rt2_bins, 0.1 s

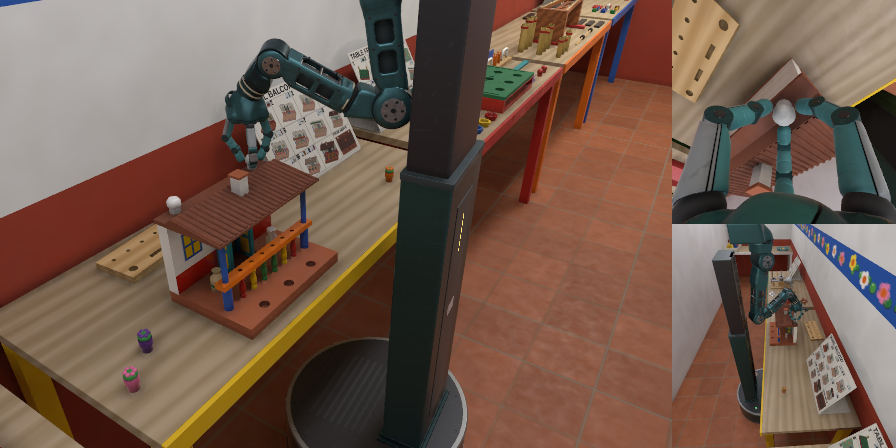R 307 93 238, 0 0 -100, -98 -21 0, 33, tips 0 -25 152, 22 12 153, -22 12 152. Base. Camera -396 1035 774, 39 -76 -53, -89 -46 0

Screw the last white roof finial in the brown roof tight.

0 128 128 128 128 128 128 198 128 128 128 128 128 128 128 128 128 128 128 128
